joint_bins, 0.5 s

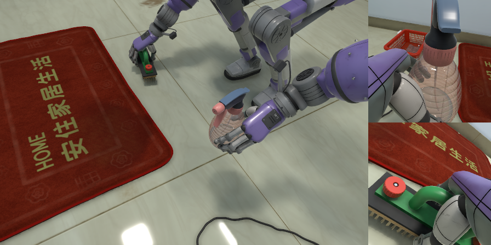R joints 36 18 -15 56 -35 -9 66, 404 -292 46, 0 0 -100, 98 -19 0, 48, tips 16 12 124, 22 74 126, 5 75 125, -12 75 122. L joints 64 68 -92 103 122 43 1, 415 269 243, 29 -53 -80, -87 -49 1, 81, tips 16 -1 124, 21 -96 125, 4 -97 125, -12 -91 122. Torso joints 5. Base. Camera 760 539 775, -37 -50 -78, -86 50 9

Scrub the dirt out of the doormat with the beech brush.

94 149 115 224 153 50 142 88 128 128 128 128 128 128 128 128 128 128 128 128 128 128 128 128 128 128 128 175 128 128 128 128 128 128 128 128 128 128 128 128 128 128 128 128
